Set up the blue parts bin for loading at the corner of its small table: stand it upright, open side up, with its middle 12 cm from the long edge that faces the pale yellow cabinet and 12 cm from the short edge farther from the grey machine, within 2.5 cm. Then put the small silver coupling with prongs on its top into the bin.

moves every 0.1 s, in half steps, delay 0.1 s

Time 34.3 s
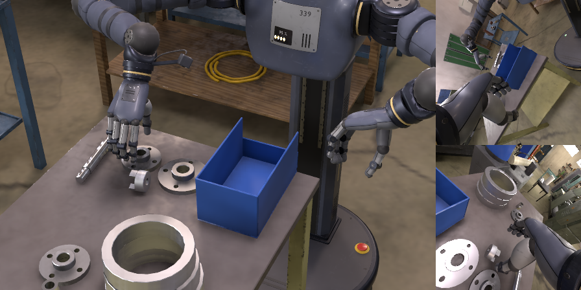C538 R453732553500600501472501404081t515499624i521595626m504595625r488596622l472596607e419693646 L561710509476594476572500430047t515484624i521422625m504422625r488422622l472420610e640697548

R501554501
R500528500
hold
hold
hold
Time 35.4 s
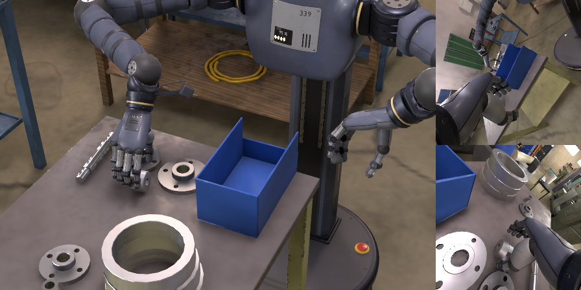C538 R453750553500600500472500404073t515503624i520591625m504590625r488592622l472593608e419701647 L561710509476594476572500430047t515484624i521422625m504422625r488422622l472420610e640697548

R501530501t500498500l500499500
R500514500l501499501
R500504500l501498501
hold
Rt500508500i500492500m500492500r500492500l500488501
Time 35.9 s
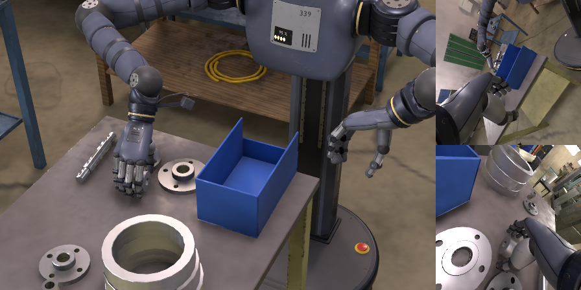C538 R453756553500600500472500404071t515504625i521590626m504589625r488591622l473591608e419703647 L561710509476594476572500430047t515484624i521422625m504422625r488422622l472420610e640697548

Rt500511500i500488500m500488500r500489500l500488500
Rt500511500i500489500m500488500r500489500l500490499
Rt500510500i500488500m500488500r499488500l500490500
Rt500509500i500488500m500488500r499488500l500489500
Rt500499500i500497500m500500499r500493500l500497500
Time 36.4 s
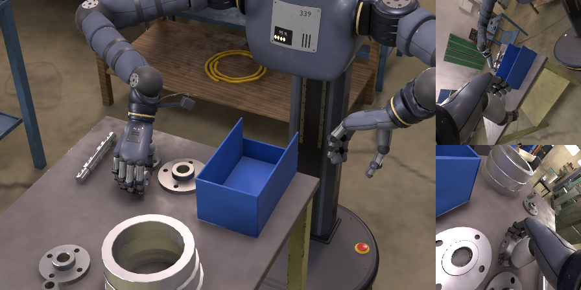C538 R453756553500600500472500404045t515516625i521576626m504576626r488577622l473575609e419703647 L561710509476594476572500430047t515484624i521422625m504422625r488422622l472420610e640697548

Rt501517497i499494498m501498498
Rt503535490i499487496m501494497
Rt504545484i499479494m501488497
Rt504541485i499477493m500487496r500496499
Rt504542484i499473492m500482495r500491497l500496500
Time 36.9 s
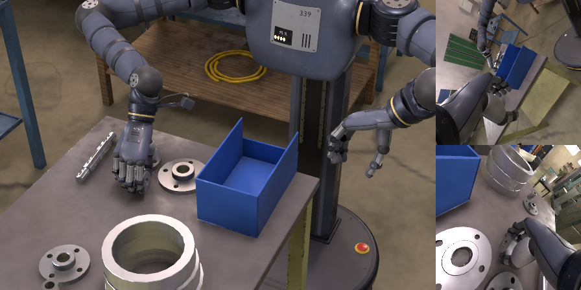C538 R453756553500600500472500404041t516520624i521575625m504576625r488571622l473572609e419703647 L561710509476594476572500430047t515484624i521422625m504422625r488422622l472420610e640697548

hold
hold
hold
R500470500t501543483m501485496r501494499
R500436500
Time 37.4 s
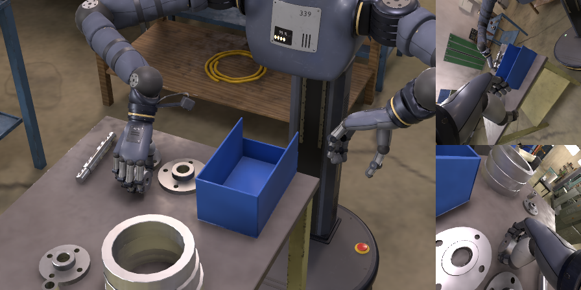C538 R453756553500600500472500404040t518519624i521574625m503574625r487569621l473568609e419703647 L561710509476594476572500430047t515484624i521422625m504422625r488422622l472420610e640697548

R500410500
R501400501t500543483r501493498
R506394500
R514396497
R533404493
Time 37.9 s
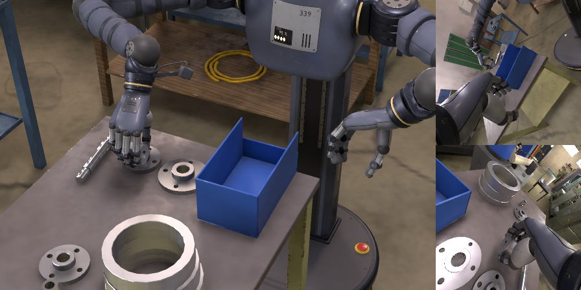C538 R453734553500600500472500404040t517519624i521574625m503574626r487569622l473568609e419694646 L561710509476594476572500430047t515484624i521422625m504422625r488422622l472420610e640697548

R552414491500504500500t499543483
R574434487500506500500e526456441
R591456484501506501500e535460430
R601478483501508501500e540472424
R603492480500508500500e546476424
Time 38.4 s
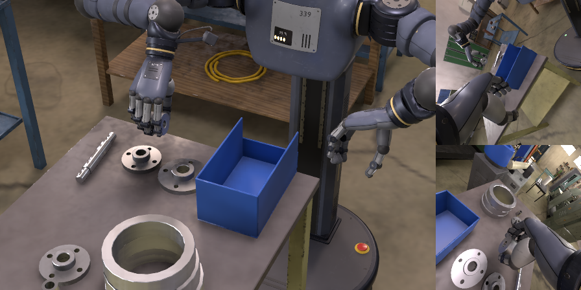C538 R469714551500600500468500405040t516519624i521574625m503574626r487569622l473568609e424683633 L561710509477594476572500430047t515484624i521422625m504422625r488422622l472420610e640697548

R603498480500508500500e553480423
R602498481500508500500
R603500483500508500500
R603502483500508500500t499543483m501484495
R595510483500508500500
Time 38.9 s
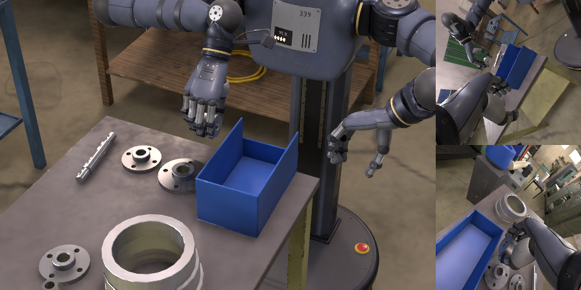C538 R497713546500600500461500408040t516519624i521574625m503574626r487569622l473568609e440678613 L561710509476594476572500430047t515484624i521422625m504422625r488422622l472420610e640697548

R581522485500506500500
R552536491499504499500
R525542497
R507530501
hold
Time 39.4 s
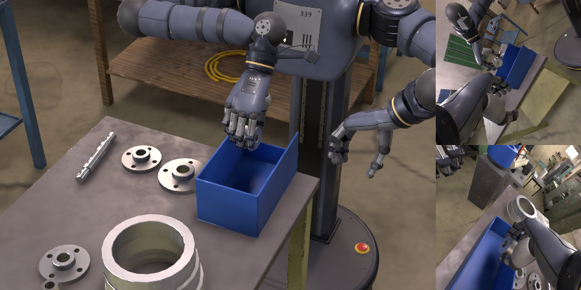C538 R515720543500600500457500410040t514519624i521574625m503574626r487570622l473568609e453679602 L562710509476594476572500430047t515484624i521422625m504422625r488422622l472420610e640697548

hold
hold
R500522500
R500550500500498500500
R499572501
